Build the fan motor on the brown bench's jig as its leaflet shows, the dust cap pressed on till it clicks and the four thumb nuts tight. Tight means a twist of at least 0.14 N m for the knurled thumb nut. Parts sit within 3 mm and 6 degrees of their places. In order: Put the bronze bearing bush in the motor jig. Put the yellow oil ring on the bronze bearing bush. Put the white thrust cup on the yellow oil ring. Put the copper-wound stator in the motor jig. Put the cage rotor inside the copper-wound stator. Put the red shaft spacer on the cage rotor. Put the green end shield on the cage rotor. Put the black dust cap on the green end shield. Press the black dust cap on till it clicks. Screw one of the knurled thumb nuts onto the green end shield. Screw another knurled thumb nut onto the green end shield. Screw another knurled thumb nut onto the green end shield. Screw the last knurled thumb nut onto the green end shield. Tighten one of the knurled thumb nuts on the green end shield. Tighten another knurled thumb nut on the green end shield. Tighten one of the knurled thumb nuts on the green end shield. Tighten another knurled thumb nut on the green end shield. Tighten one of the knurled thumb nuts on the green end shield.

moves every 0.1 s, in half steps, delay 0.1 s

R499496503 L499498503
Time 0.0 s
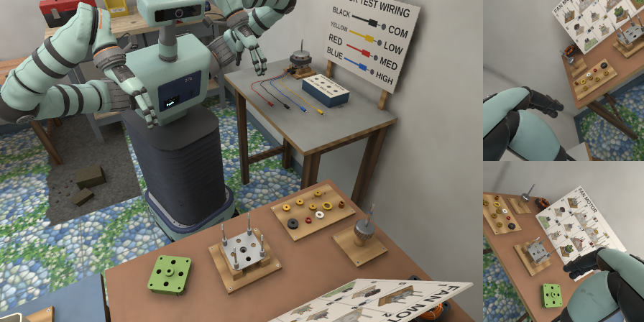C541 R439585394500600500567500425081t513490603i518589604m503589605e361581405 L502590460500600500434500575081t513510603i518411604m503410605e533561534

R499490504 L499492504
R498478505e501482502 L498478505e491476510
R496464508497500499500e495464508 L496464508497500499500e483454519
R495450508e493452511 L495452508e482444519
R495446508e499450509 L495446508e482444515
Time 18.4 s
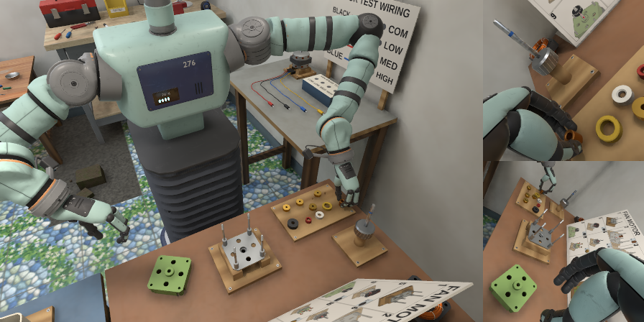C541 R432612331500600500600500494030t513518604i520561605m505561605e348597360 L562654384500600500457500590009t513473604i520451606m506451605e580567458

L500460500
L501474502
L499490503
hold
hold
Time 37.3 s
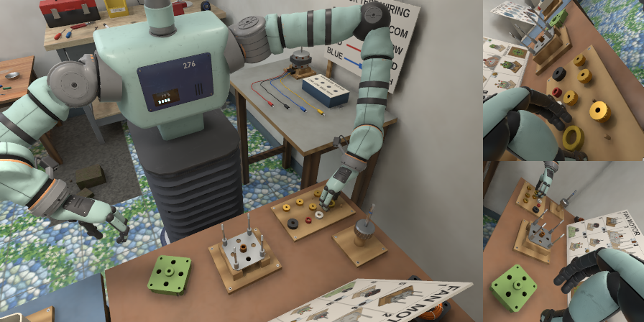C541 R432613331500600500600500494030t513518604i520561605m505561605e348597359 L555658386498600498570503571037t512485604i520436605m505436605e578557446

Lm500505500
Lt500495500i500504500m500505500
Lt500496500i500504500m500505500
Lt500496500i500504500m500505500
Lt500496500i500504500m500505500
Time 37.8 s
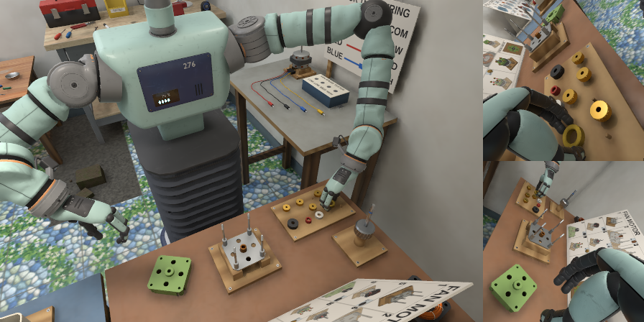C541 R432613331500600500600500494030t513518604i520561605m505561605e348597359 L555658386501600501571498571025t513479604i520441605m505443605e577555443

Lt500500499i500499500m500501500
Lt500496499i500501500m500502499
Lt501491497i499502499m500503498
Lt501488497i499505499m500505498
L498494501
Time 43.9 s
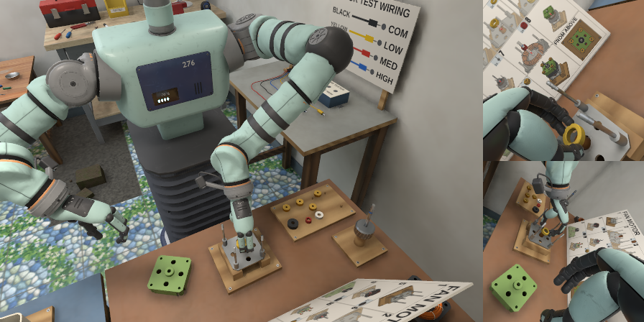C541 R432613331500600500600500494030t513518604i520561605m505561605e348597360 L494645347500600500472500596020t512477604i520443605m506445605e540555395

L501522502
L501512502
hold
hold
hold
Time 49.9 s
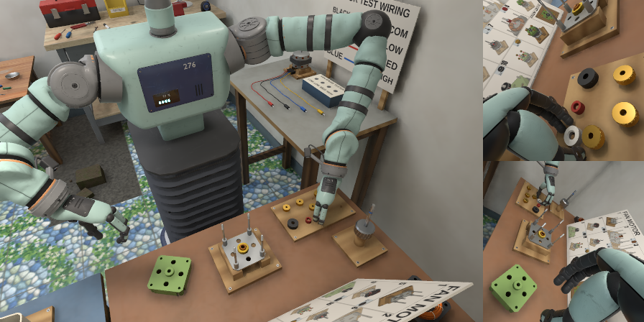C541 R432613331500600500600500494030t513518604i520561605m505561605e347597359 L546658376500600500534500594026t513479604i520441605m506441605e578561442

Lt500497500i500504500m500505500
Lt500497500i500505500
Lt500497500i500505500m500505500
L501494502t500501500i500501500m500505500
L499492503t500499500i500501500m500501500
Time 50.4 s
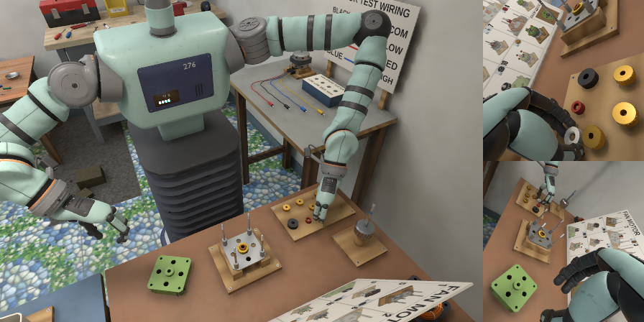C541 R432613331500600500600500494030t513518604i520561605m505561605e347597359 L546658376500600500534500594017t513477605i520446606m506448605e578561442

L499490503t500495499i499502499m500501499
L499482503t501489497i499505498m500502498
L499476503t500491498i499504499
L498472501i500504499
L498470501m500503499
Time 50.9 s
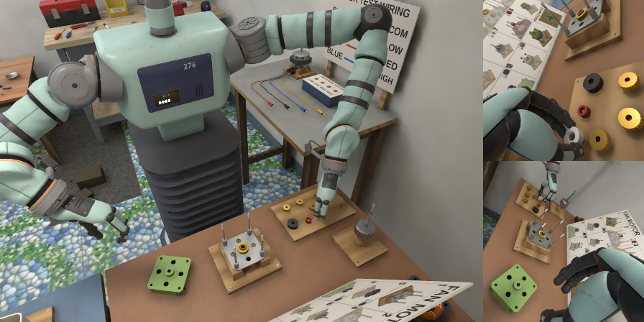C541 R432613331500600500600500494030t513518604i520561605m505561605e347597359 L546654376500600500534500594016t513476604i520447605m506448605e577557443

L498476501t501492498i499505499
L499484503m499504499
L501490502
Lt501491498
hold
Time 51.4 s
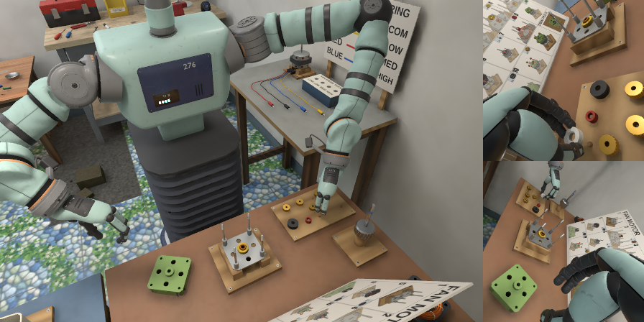C541 R432613331500600500600500494030t513518604i520561605m505561605e347597359 L546649375500600500534500594015t513475604i520447606m505448605e576552443

hold
Li499506498
hold
L496498501
Lt501490497m500504498
L499498503
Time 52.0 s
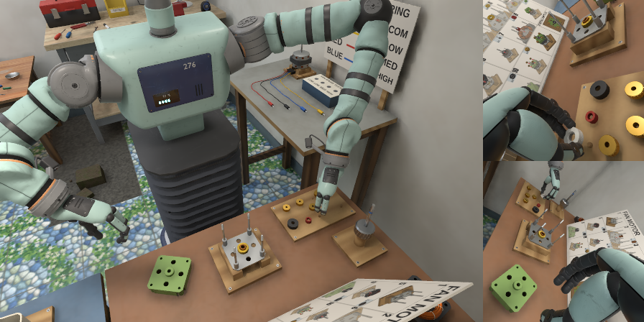C541 R432613331500600500600500494030t513518604i520561605m505561605e347597359 L545650375500600500534500594015t513475604i520447605m505448605e576552443

hold
hold
L496476499500498500500
L487458494500496500500e488462491
L466454482500488500500
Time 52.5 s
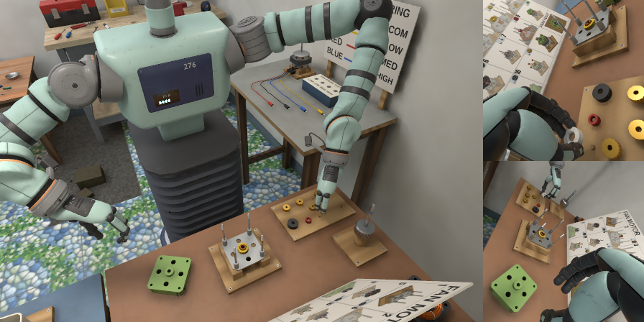C541 R432613331500600500600500494030t513518604i520561605m505561605e347597359 L545646375500600500533500594015t513475604i520447605m505449605e576551443

L442456470500480500500
L432460465500476500500
L433460462500474500500e479492448
L433460462498476501500
L433462462498476501500
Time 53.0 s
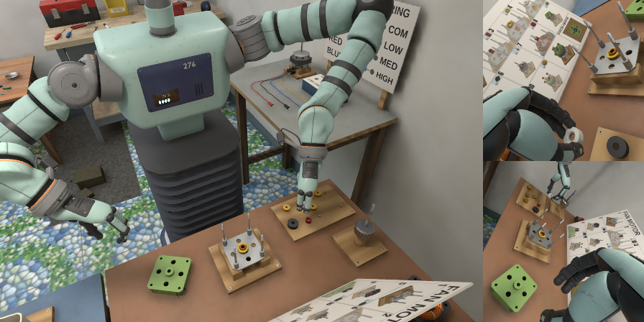C541 R432613331500600500600500494030t513518604i520561605m505561605e348597359 L529636366500600500513500599015t513475604i520447605m505449605e572546434

L431462463498476501500
L430466464500476500500e448478427
L428472464500476500500
L427480463500474500500
L426488461498474501500
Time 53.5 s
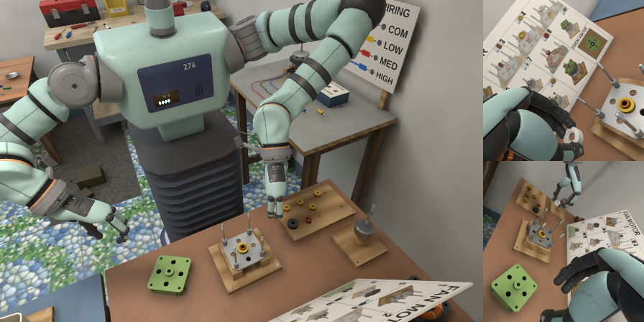C541 R432613331500600500600500494030t513518604i520561605m505561605e347597359 L509627355500600500489500599015t513475604i520447605m505449605e560542416

L429496462498478501500e422496432
L442516470500482500500
L461536480498486501500
L482552492
L496560499t500490497
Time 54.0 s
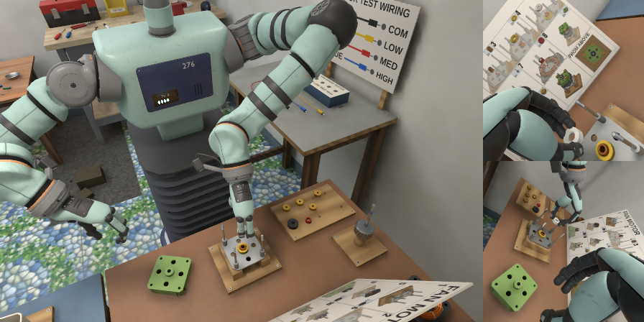C541 R432613331500600500600500494030t513518604i520561605m505561605e348597359 L494632346499600500471500596015t513475604i520447605m505449605e541543399

L501554502
L503542503
L501522504
hold
hold
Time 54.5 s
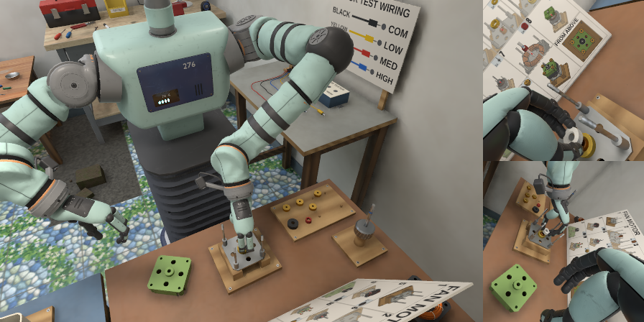C541 R432613331500600500600500494030t513518604i520561605m505561605e347597359 L494644346499600500471500596015t512475604i520447605m505448605e540554395

hold
L501498502
hold
L501500504
L502506506
L503510508
L502512506
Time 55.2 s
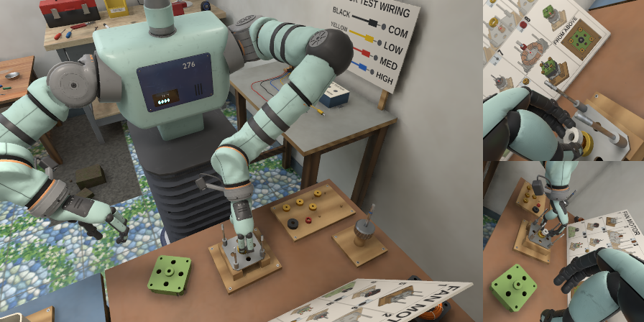C541 R432613331500600500600500494030t513518604i520561605m505561605e347597359 L494645346499600500471500596015t512475604i520447605m505448605e541555395

L501510504
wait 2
Lt500492498i500504499m500503499
Lt500497500i500501500m500501500
Lt500501500i500499500m500499500
Lt500501500m500499500
Lt500502500i500498500m500498500
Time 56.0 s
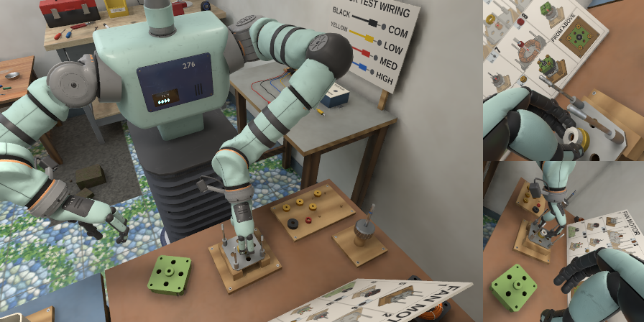C541 R432613331500600500600500494030t513518604i520561605m505561605e348597359 L494647346499600499471500596017t512476604i520446605m505447605e541557394

Lt500502500i500497500m500497500
Lt500506500i500494500m500493500
Lt501505500
Lt501503500i500496500
hold
L501492502
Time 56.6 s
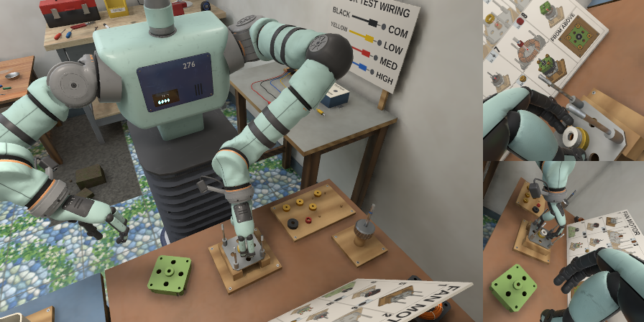C541 R432613331500600500600500494030t513518604i520561605m505561605e347597359 L494647346499600500471500596029t513482604i520440605m505440605e541557394

L501472502e497474503
L501446504
L501418504m501499500
L503400503502504499500
L518406504506522498500
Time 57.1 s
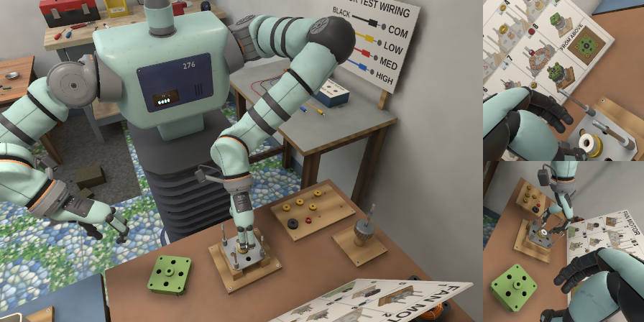C541 R432613331500600500600500494030t513518604i520561605m505561605e347597359 L494637346499600499471500596030t513482604i520439605m505440605e541548397

L536424506509544497500
L550448508513560495500
L558466507515568495500
L560474506515570495500
L558474507513572495500
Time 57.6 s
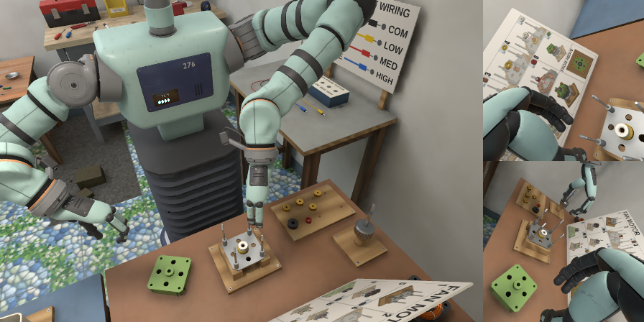C541 R432613331500600500600500494030t513518604i520561605m505561605e348597359 L504619348505600508514491599030t513482604i520439605m506439605e554537412

L557476505512572493500
L557478505512572493500
L560482506512572493500
L562484505512572491500
L561488504509572488500
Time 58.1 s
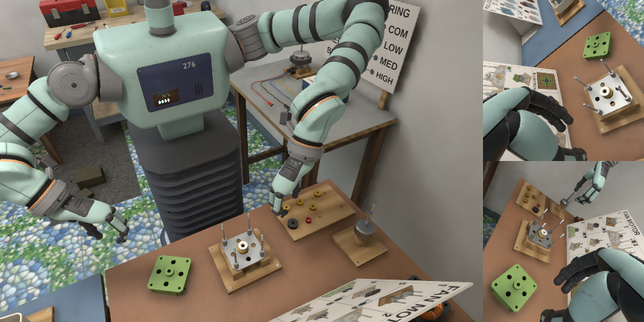C541 R432613331500600500600500494030t513518604i520561605m505561605e347597359 L520613349519597512572478566030t513482604i520439605m506439605e564545420

L561492504507572489500
L565496502504572488500e496522484
L566500500502572487500
L567502497499570485500
L569502496497570486500
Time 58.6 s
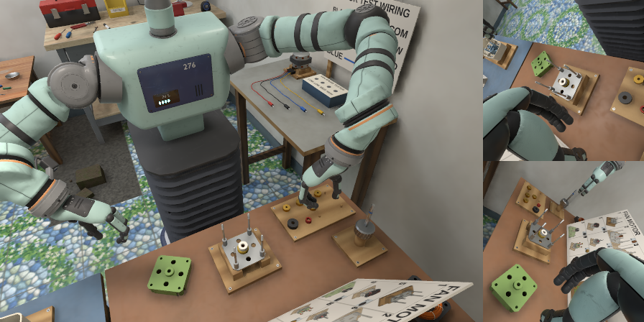C541 R432613331500600500600500494030t513518604i520561605m505561605e347597359 L538612349533594497594467504030t513482604i520439605m506439605e565552418

L570504498497572486500
L570504498499572485500e494514489
L572504499499572485500
L570502498497568486500
L555502499498554488500
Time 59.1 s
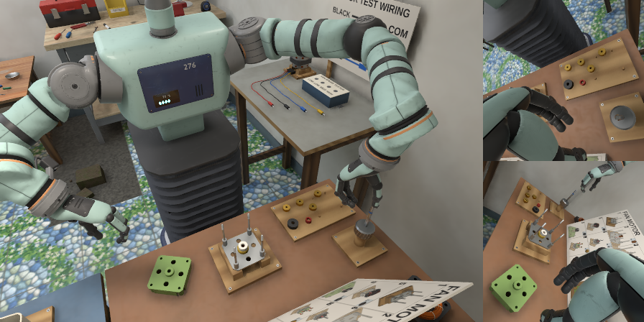C541 R432613331500600500600500494030t513518604i520561605m505561605e347597359 L555613347533591474576458450030t513482604i520439605m506439605e565557416

L540500500498538490500
L522500501498520494500
L507498502499506496500
hold
hold
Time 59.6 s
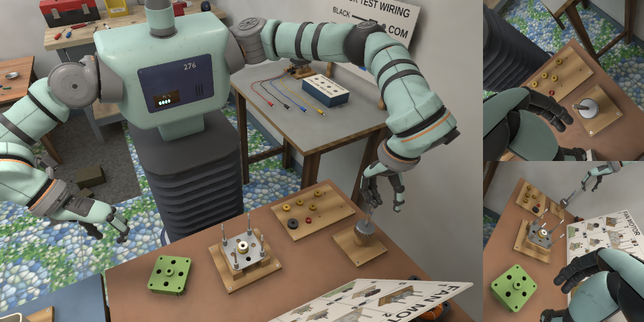C541 R432613331500600500600500494030t513518604i520561605m505561605e347597359 L566613346526588460549452427030t513482604i520439605m506439605e566559416

hold
L502498506 B500500499
R505496502 L503498509 B500500497
R507496502500498500500 L504498511500498500500 B501501495
R509498501 L507498514500496500500 B501501493
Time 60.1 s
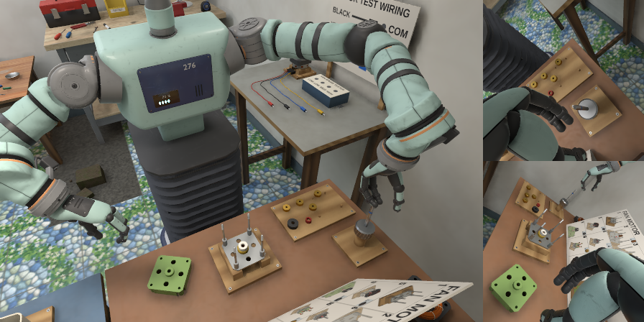C541 R432612331500600500600500493030t513518604i520561605m505561605e347597359 L566613346527588460549452427030t513482604i520439605m506439605e566559416

R513498502500496500500 L511498517500496500500 B501501491
R513496502500496500500 L512496521500496500500 B501502490
R515496501500496500500 L511496526500496500500 B502502488
R518496502500494500500 L515498529500494500500 B502502486
R520498501500492500500 L517498530500494500500 B502503484
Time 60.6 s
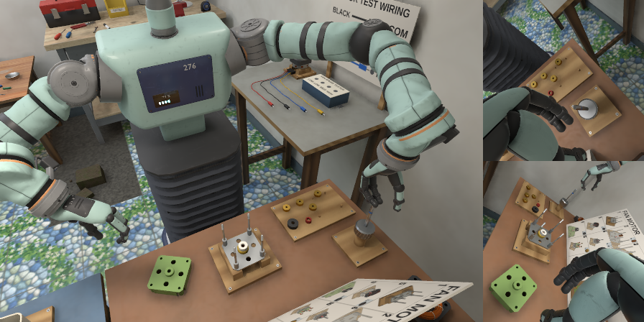C541 R432612331500600500600500493030t513518604i520561605m505561605e348597360 L567613346527588460549452427030t513482604i520439605m506439605e569559416

R522498501500494500500 L519498534500494500500 B502503483
R523496500498494501500e527512486 L519498536501492502500 B502503482
R524496502497492499500 L520496537501492502500 B502503480
R526498501499492498500 L521496539500492500500 B502503479
R526498501500492500500 L519500542502490499500 B503503479
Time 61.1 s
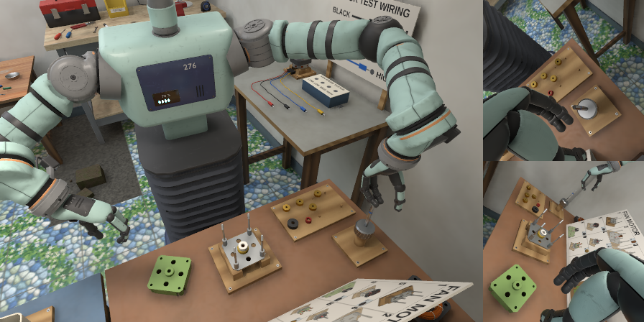C541 R432613331500600500600500493030t513518604i520561605m505561605e350599362 L567613346527588460549452427030t513482604i520439605m506439605e574557416

R528496501500490500500 L521498541502490499500 B503504478
R529498498500490500500 L523498541500492500500 B503504477
R530498500500490500500 L525498544500492500500 B503503477
R529496502500492500500 L523496545501490502500 B503503477
R528496501499492498500 L522496543501490502500 B502504476
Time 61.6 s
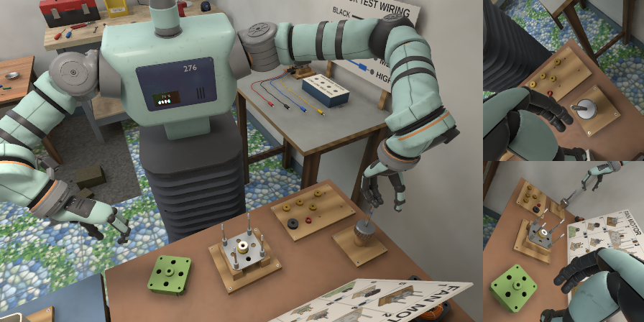C541 R433613331500600500600500494030t513518604i520561605m505561605e352600364 L567614346527588460549452427030t513482604i520439605m506439605e578556415

R528496501499490498500 L522496543500490500500 B502504476
R529496502500490500500 L523498545502490499500 B503504477
R528498501498492501500 L524498542502492499500 B503503478
R529498498498492501500 L522498539500492500500 B503503478
R525496499500492500500 L519496540500492500500 B503504479
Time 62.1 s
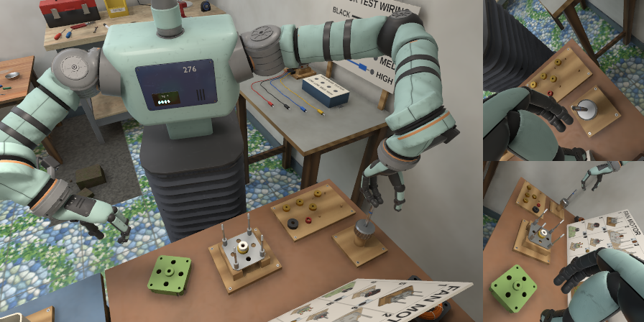C541 R433613331499600500600500493030t513518604i520561605m505561605e354600367 L567613346527588460549452427030t513482604i520439605m506439605e582554414

R523496500499492498500 L518496538500492500500 B502503480
R522498503499492498500e525510487 L520498537500492500500 B502503481
R520498503500492500500 L517496534502492499500 B502503482
R519496500500494500500 L515496531503492501500 B502503483
R517496500500494500500 L514498527501494502500 B502502485
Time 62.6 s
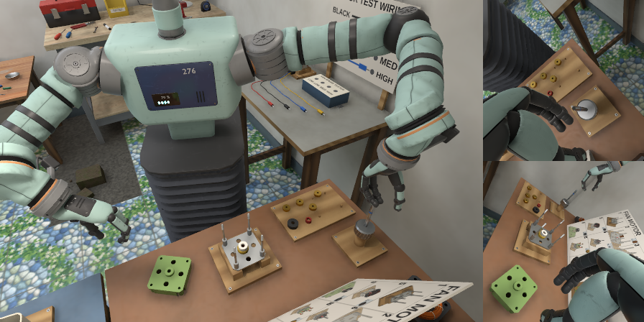C541 R433613331500600500600500494030t513518604i520561605m505561605e356601369 L567613346527588460549452427030t513482604i520439605m506439605e584553413

R515498501500494500500 L513498525500496500500 B502502487
R513498500 L510496522500496500500 B501502488
R511496502499496498500 L507496521500496500500 B501502490
R508496504 L507496519 B501501492
R505498502498498501500 L504496511500498500500 B501501494
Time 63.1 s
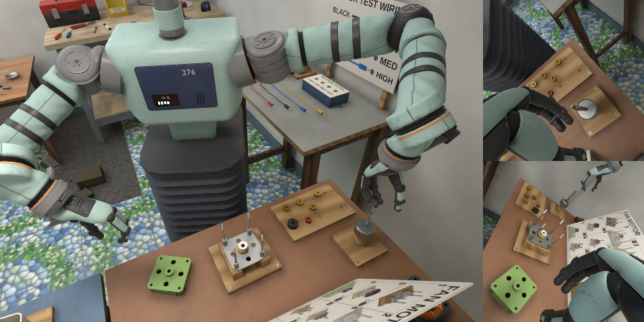C541 R433612331500600500600500494030t513518604i520561605m505561605e357600370 L567613346527588460549452427030t513482604i520439605m506439605e585551413

R503498501 L503496508 B501501496
B500500498
hold
hold
hold
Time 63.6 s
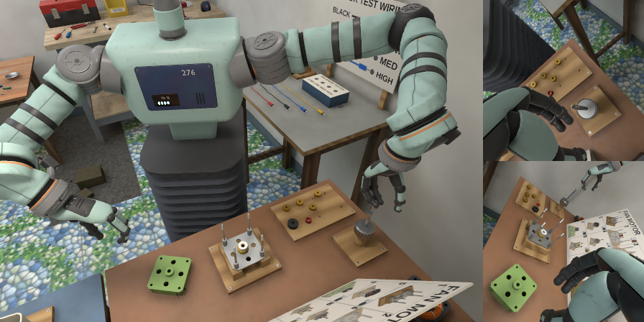C541 R433613331500600500600500493030t513518604i520561605m505561605e357600371 L567613346527588460549452427030t513482604i520439605m506439605e586551412

hold
R500498500
hold
hold
hold
L509504484
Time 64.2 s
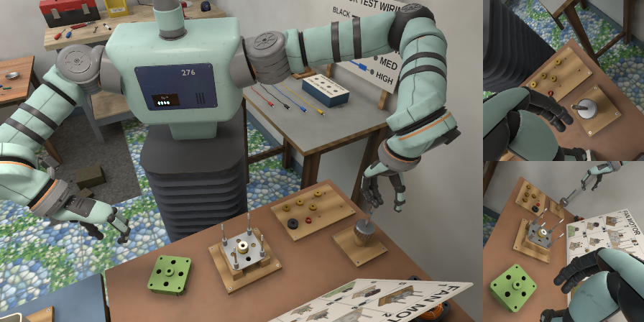C541 R433613331500600500600500493030t513518604i520561605m505561605e357600371 L567613346527588460549452427030t513482604i520439605m506439605e586551412

L521512463
L533522444
L541532430
L537548431499500498500
L533564444
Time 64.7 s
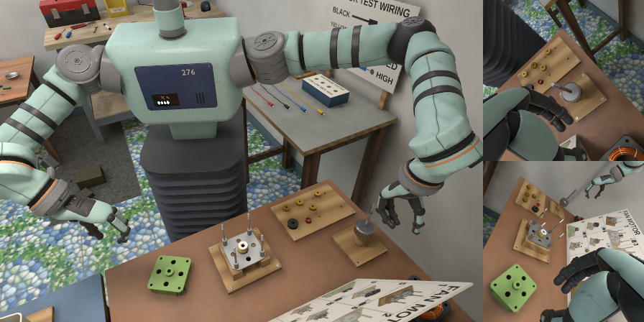C541 R433613331500600499600500493030t513518604i520561605m505561605e357600371 L574619334526588461549453427030t513482604i520439605m506439605e583556402

L522578462
L513584476
L506570487
L501548496
L498524501
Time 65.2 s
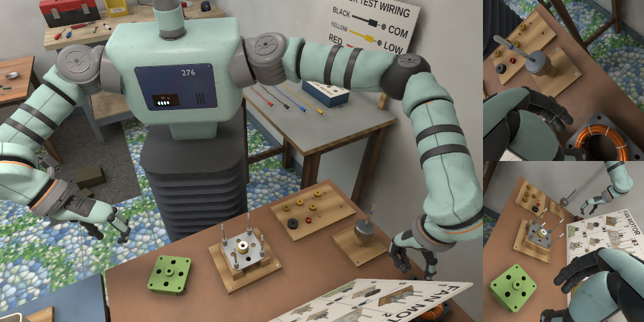C541 R433613331500600499600500493030t513518604i520561605m505561605e357600371 L580640323526588461549453427030t513482604i520439605m506439605e579568390

hold
hold
hold
hold
hold
L501516502
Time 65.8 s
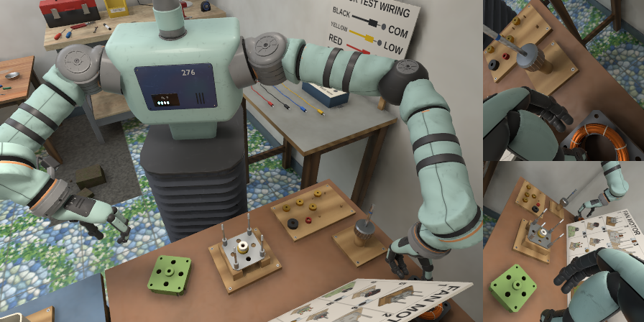C541 R433613331500600500600500493030t513518604i520561605m505561605e357600371 L580643323527588460549452427030t513482604i520439605m506439605e579570390

L501536502e491516486
L498546501
L498548501
L497542503
L497530503
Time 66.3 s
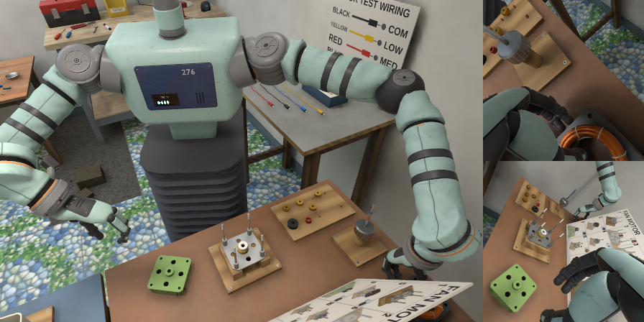C541 R433613331500600500600500493030t513518604i520561605m505561605e357600371 L580654323527588461549453427030t513482604i520439605m506439605e577575387

L499516503
L498502501
hold
hold
Lt500497500i500502500m500502500
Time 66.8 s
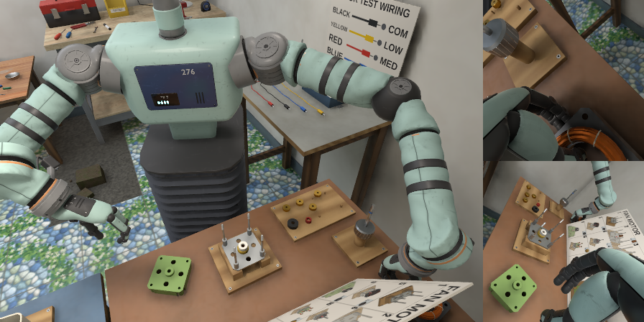C541 R433613331500600499600500493030t513518604i520561605m505561605e357600371 L580658323527588461549452427030t513482604i520440605m506439605e576578387

Lt500495500i500504500m500504500
Li500505500m500504500
Lt500496500i500505500m500505500
Lt500496500i500505500m500505500
Lt500496500i500505500
Lt500499500i500499500m500505500
